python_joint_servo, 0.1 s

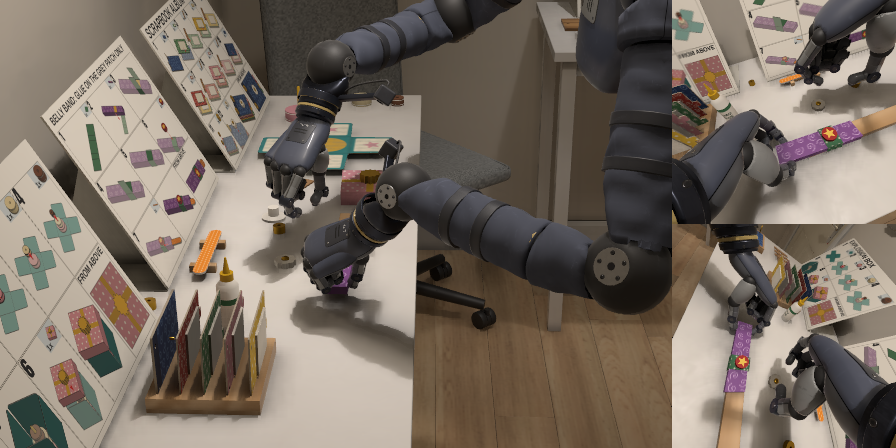R joints 48 30 -69 94 58 -53 -8, 513 -25 83, 1 -1 -100, 45 89 0, 20, tips 17 23 106, 17 71 107, 6 43 74, -10 40 66, -22 39 60. L joints 7 29 -36 108 20 -54 51, 460 85 28, -4 -43 -90, -100 0 4, 16, tips 14 -26 124, 15 -69 125, 6 -45 63, -10 -43 56, -22 -42 51. Torso joints 762. Camera 341 1471 740, 8 -91 -41, -100 -7 -3
right.servo_j([0.837, 0.527, -1.198, 1.641, 1.019, -0.923, -0.137])
right.gripper.move(0.020)
right.move_thumb(0.017, 0.023, 0.106)
right.move_index(0.017, 0.071, 0.107)
right.move_middle(0.006, 0.043, 0.074)
right.move_ring(-0.010, 0.040, 0.066)
right.move_little(-0.022, 0.039, 0.060)
left.servo_j([0.120, 0.508, -0.635, 1.889, 0.346, -0.949, 0.898])
left.gripper.move(0.016)
left.move_thumb(0.014, -0.026, 0.124)
left.move_index(0.015, -0.069, 0.125)
left.move_middle(0.006, -0.045, 0.063)
left.move_ring(-0.010, -0.043, 0.056)
left.move_little(-0.022, -0.042, 0.051)
torso.move(0.762)

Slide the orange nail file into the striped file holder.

right.servo_j([0.843, 0.521, -1.163, 1.610, 0.958, -0.940, -0.015])
right.gripper.move(0.019)
right.move_index(0.016, 0.071, 0.108)
right.move_middle(0.006, 0.044, 0.074)
right.move_little(-0.021, 0.039, 0.060)
left.servo_j([0.117, 0.505, -0.631, 1.896, 0.337, -0.957, 0.907])
left.gripper.move(0.001)
left.move_thumb(0.015, -0.035, 0.122)
left.move_index(0.016, -0.060, 0.123)
left.move_middle(0.006, -0.045, 0.062)
left.move_little(-0.021, -0.041, 0.052)
